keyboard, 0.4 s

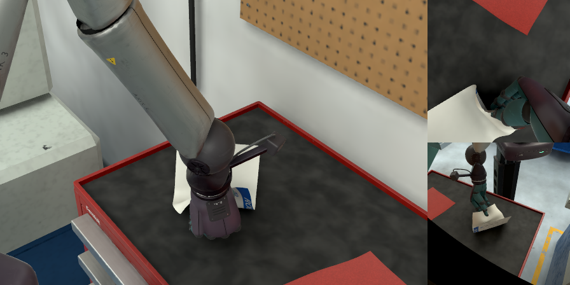R 12 685 725, -16 60 79, 30 79 -54, 0, tips 15 40 125, 22 50 126, 4 49 127, -13 47 122, -27 49 109. Camera 720, 1 60 80, 100 -1 0

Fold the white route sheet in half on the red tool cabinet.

-
